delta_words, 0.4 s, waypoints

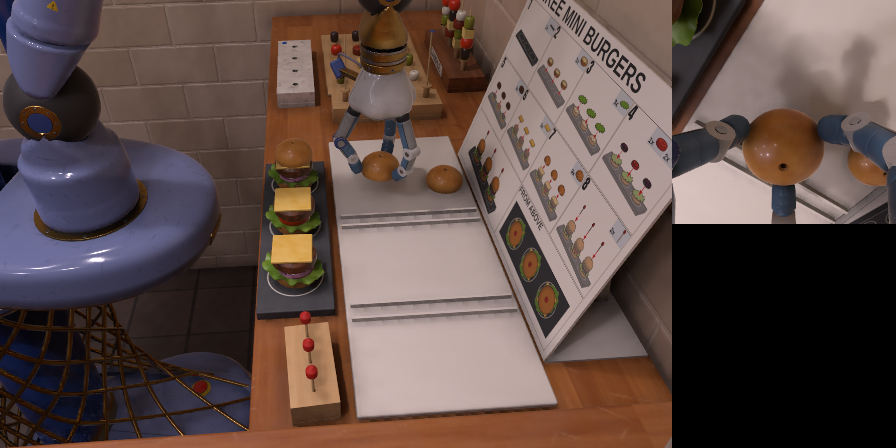R 57 466 688, 1 100 0, 98 -1 19, 52, tips 0 -34 147, 29 17 147, -30 17 147. Base. Camera 1435, -1 65 76, 100 2 0

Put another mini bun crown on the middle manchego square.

R left 74 up 20 near 47 tipaway 0 close 15t500504500i495497499m506497498 B500500500
